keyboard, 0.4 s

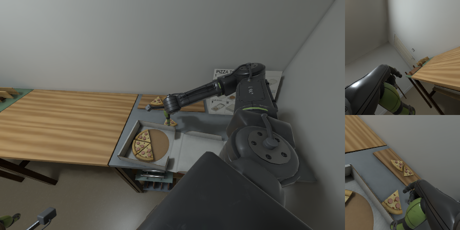R -26 527 471, 0 100 0, -10 0 100, 55, tips 15 -1 124, 15 94 126, 7 44 74, -10 40 66, -22 39 60. L -505 441 37, -61 71 36, 61 71 -36, 57, tips 15 2 125, 15 -96 126, 6 -44 74, -10 -40 66, -21 -39 60. Base. Head -44 47. Camera 1443, 0 73 68, 100 0 0

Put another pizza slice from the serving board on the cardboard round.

R> d1 f4 w8 q16 z2 L> x1
